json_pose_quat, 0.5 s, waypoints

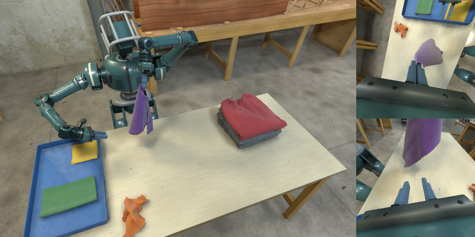R 404 -204 982, -5 88 -46, 93 21 30, 32. L 395 64 1277, 42 -21 -88, -91 -10 -41, 2. Base. Camera 1326 -28 1938, -68 20 -70, 29 96 0
{"right": {"position": [0.404, -0.204, 0.982], "rotation": [0.308, -0.473, -0.713, -0.416], "gripper": 0.032}, "left": {"position": [0.395, 0.064, 1.277], "rotation": [0.070, -0.703, 0.669, -0.233], "gripper": 0.002}, "base": [0.000, 0.000, 0.000]}

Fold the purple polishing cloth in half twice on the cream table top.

{"right": {"rotation": [0.308, -0.472, -0.714, -0.416]}, "left": {"gripper": 0.000}}
